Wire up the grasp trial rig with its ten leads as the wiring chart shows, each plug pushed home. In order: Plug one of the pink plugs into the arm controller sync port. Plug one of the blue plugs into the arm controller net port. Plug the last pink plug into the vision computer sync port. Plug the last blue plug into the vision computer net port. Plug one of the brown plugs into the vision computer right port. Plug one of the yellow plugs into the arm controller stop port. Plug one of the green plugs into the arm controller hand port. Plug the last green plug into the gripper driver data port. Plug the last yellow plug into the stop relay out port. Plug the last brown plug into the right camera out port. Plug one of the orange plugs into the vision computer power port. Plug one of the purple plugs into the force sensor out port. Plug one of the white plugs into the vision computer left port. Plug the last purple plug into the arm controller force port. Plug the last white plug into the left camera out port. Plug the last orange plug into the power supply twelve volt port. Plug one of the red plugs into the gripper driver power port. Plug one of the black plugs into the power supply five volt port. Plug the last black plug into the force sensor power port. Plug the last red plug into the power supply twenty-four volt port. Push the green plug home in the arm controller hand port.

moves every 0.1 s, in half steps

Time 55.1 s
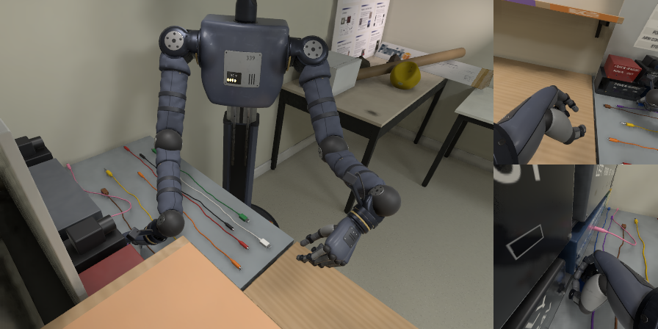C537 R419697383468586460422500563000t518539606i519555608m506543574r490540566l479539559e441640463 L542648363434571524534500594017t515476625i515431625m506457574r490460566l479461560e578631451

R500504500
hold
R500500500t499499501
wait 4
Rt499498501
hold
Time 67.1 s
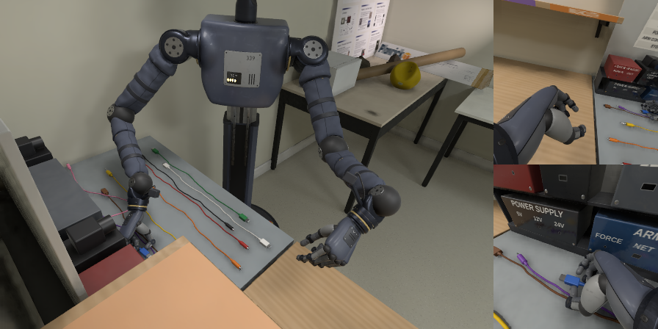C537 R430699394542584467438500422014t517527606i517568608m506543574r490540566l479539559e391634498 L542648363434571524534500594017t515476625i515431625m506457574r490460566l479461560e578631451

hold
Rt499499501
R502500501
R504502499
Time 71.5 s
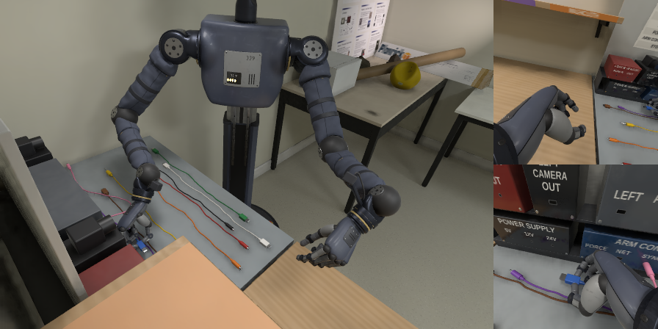C537 R430691395533585459422501437004t517533607i518559610m506545563r490543556l478542551e394637500 L542648363434571524534500594017t515476625i515431625m506457574r490460566l479461560e578631451

R497496503500530500500
R497496503499530502500
R496496505499528502500
R496496505500528500500
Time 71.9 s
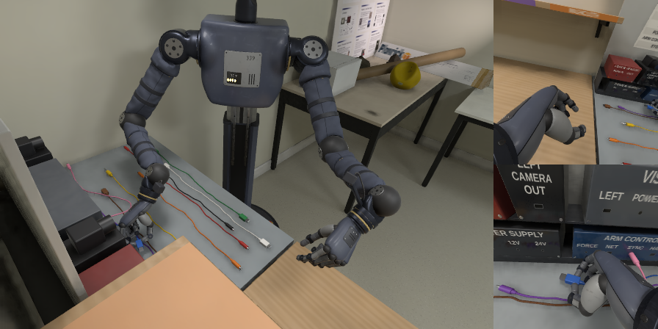C537 R428690396523585453410500456004t517533607i518559610m506545563r490543556l478542551e400641500 L542648363434571524534500594017t515476625i515431625m506457574r490460566l479461560e578631451

R495496505502528501500
R495498503502528501500e528514487
R495496503500528500500
R495496505500528500500
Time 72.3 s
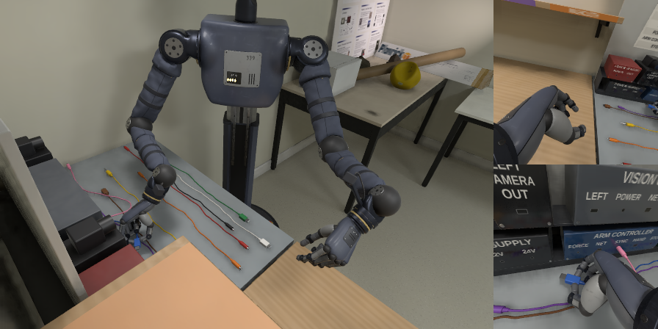C537 R427689396513585449403501476004t517533607i518559610m506545563r490543556l478542551e407645499 L542648363434571524534500594017t515476625i515431625m506457574r490460566l479461560e578631451

R494496507500530500500
R494496507502530501500
R492498506501528502500
R490496506499528502500
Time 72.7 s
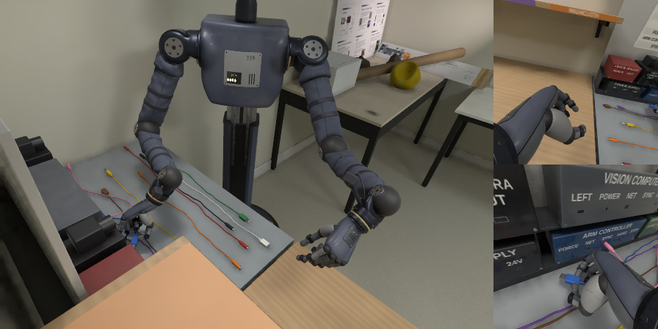C537 R425688398501586448400500497004t517533607i518559610m506545563r490543556l478542551e414648496 L542648363434571524534500594017t515476625i515431625m506457574r490460566l479461560e578631451

R490496508500528500500e523506484
R492496508500528500500
R490496508502528501500
R490498508502528501500
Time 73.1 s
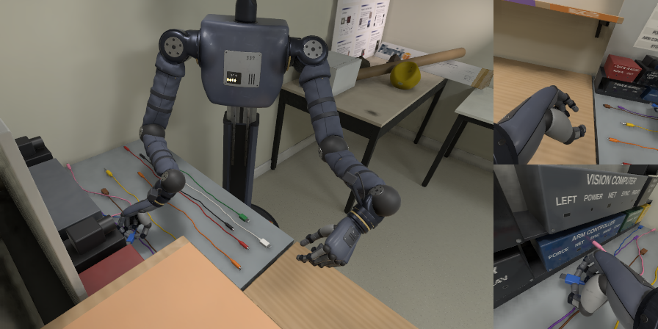C537 R422687399490586450402500519004t517533607i518559610m506545563r490543556l478542551e419649493 L542648363434571524534500594017t515476625i515431625m506457574r490460566l479461560e578631451

R490498508500530500500
R490498508500530500500
R487496509500528500500
R485496508502528501500
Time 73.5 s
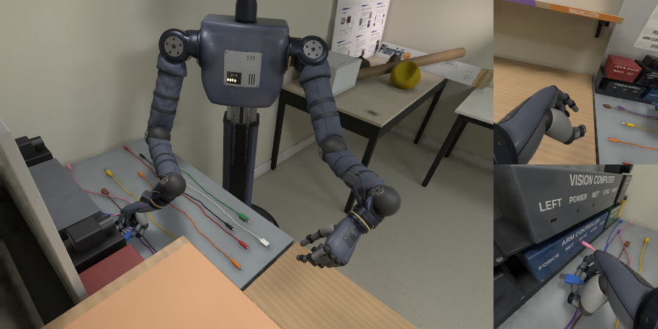C537 R419687401480586453408500540004t517533607i518559610m506545563r490543556l478542551e425650490 L542648363434571524534500594017t515476625i515431625m506457574r490460566l479461560e578631451

R485496508502528501500
R485498508500528500500e514498479
R485498510500528500500
R481498509500528500500
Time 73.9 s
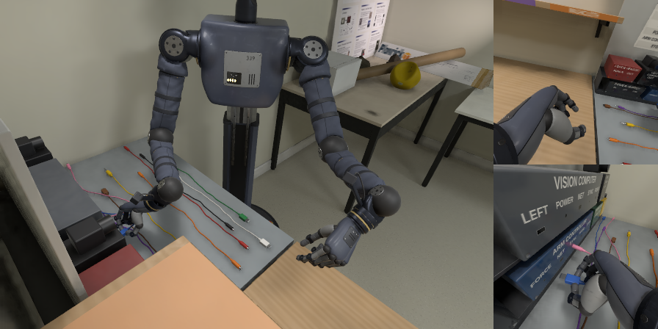C537 R415686404470586459419500559004t517533607i518559610m506545563r490543556l478542551e429650486 L542648363434571524534500594017t515476625i515431625m506457574r490460566l479461560e578631451

R478500511502528501500
R474500512502526501500
R475500510500520500500
R477502508499512502500
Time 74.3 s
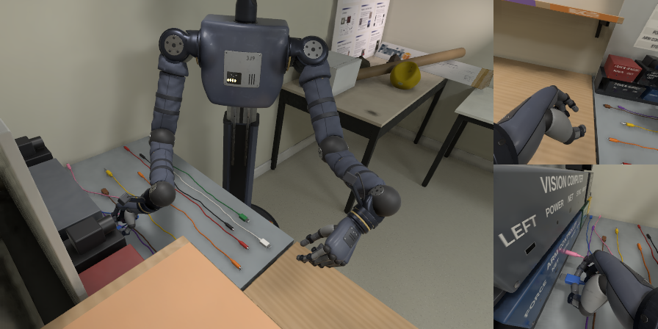C537 R409687406463586465430500572004t517533607i518559610m506545563r490543556l478542551e431649483 L542648363434571524534500594017t515476625i515431625m506457574r490460566l479461560e578631451

R479502507499508502500
hold
hold
R500500500
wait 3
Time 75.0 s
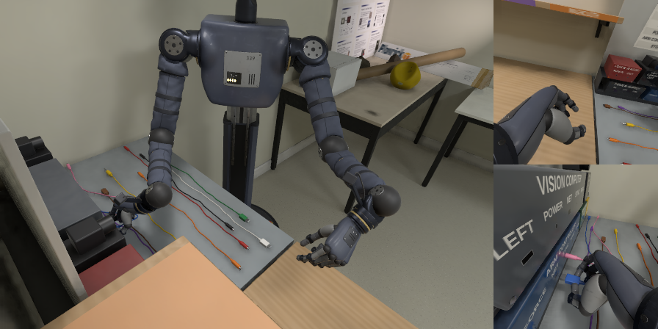C537 R407687407462586466432499573004t517533607i518559610m506545563r490543556l478542551e430649483 L542648363434571524534500594017t515476625i515431625m506457574r490460566l479461560e578631451

R498498499502500501500
R499496498503500503500
R499496496503498505500
R500498494501498504500
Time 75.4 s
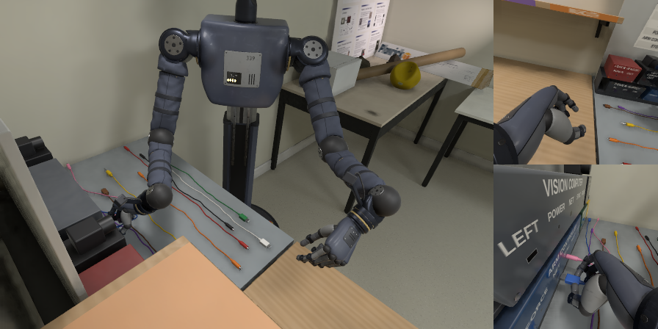C537 R407686406460585467431496573004t517533607i518559610m506545563r490543556l478542551e430649482 L542648363434571524534500594017t515476625i515431625m506457574r490460566l479461560e578631451

R499498496501498504500
R501498498503498503500
R501498498
hold
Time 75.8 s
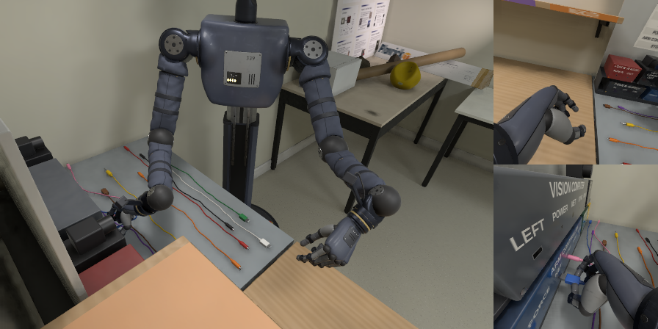C537 R407686405459585468431494572004t517533607i518559610m506545563r490543556l478542551e430648480 L542648363434571524534500594017t515476625i515431625m506457574r490460566l479461560e578631451

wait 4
R498500499
hold
R496500501
R496500499
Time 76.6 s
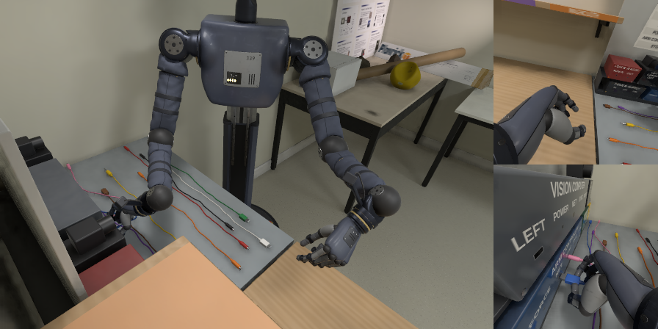C537 R406686405459585468431494572004t517533607i518559610m506545563r490543556l478542551e430648480 L542648363434571524534500594017t515476625i515431625m506457574r490460566l479461560e578631451

hold
R499500498
R499500498
R497498497
